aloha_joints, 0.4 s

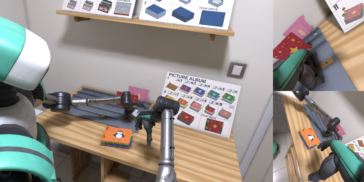R joints 75 27 -59 94 87 -79 -27, 481 19 168, -1 -2 -100, 6 100 -2, 86, tips 16 -4 124, 24 97 126, 6 97 125, -10 41 66, -21 39 60. L joints 43 38 -35 88 13 -89 73, 586 338 2, -1 2 -100, -65 -76 -1, 7, tips 18 -31 107, 18 -61 108, 6 -43 71, -10 -40 63, -21 -39 57. Torso joints 240. Base. Camera 147 -502 679, 42 78 -45, 89 -44 8
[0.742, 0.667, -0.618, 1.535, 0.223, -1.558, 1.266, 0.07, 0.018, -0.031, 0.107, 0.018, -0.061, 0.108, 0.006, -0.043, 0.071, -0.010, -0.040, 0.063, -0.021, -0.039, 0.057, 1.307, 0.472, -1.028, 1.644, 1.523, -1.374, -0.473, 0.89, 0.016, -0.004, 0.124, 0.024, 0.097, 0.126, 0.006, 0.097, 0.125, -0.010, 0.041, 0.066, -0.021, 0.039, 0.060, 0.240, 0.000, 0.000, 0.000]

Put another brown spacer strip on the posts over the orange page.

[0.763, 0.675, -0.602, 1.564, 0.238, -1.601, 1.246, 0.00, 0.019, -0.040, 0.102, 0.020, -0.051, 0.103, 0.006, -0.043, 0.066, -0.010, -0.040, 0.059, -0.021, -0.039, 0.054, 1.307, 0.472, -1.028, 1.644, 1.523, -1.374, -0.473, 0.89, 0.016, -0.004, 0.124, 0.024, 0.097, 0.126, 0.006, 0.098, 0.125, -0.010, 0.041, 0.066, -0.021, 0.039, 0.060, 0.240, 0.000, 0.000, 0.000]
